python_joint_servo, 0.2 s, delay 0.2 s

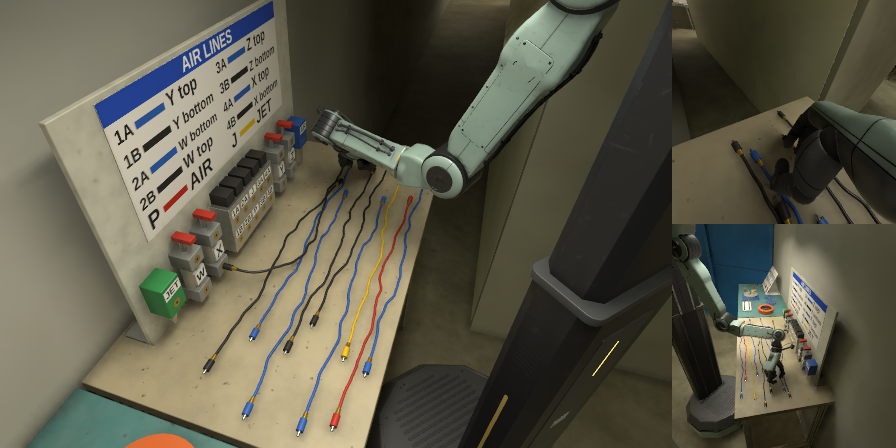R joints -19 15 77 -43 -91 130, 625 21 44, 44 -7 -90, -21 -98 -3, 10, tips 22 35 129, 23 77 131, 7 52 89, -13 48 80. Torso joints 794. Base. Camera -316 602 762, 66 -36 -66, -48 -88 0
arm.servo_j([-0.338, 0.254, 1.343, -0.744, -1.594, 2.265])
arm.gripper.move(0.010)
arm.move_thumb(0.022, 0.035, 0.129)
arm.move_index(0.023, 0.077, 0.131)
arm.move_middle(0.007, 0.052, 0.089)
arm.move_ring(-0.013, 0.048, 0.080)
torso.move(0.794)
base.move(0.000, 0.000, 0.000)

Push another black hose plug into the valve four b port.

arm.servo_j([-0.290, 0.378, 1.146, -0.722, -1.547, 2.340])
arm.gripper.move(0.011)
